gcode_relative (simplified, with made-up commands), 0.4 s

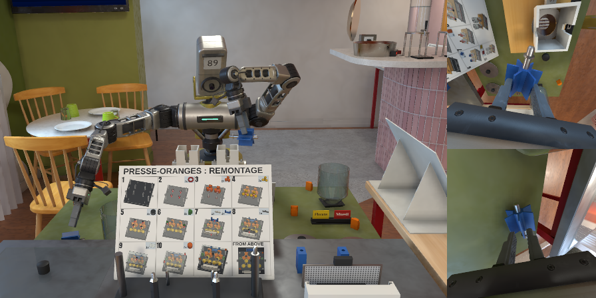R 661 -449 83, 55 -20 -81, 83 24 50, 21. L 427 153 347, 9 27 -96, -96 29 -1, 36. Base. Camera 1909 116 762, -95 -3 -31, -3 100 -2

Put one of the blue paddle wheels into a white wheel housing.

T2 G91 G1 X-21.6 Y-25.4 Z-0.6 A-0.6 B0.3 C-26.1 S28.2
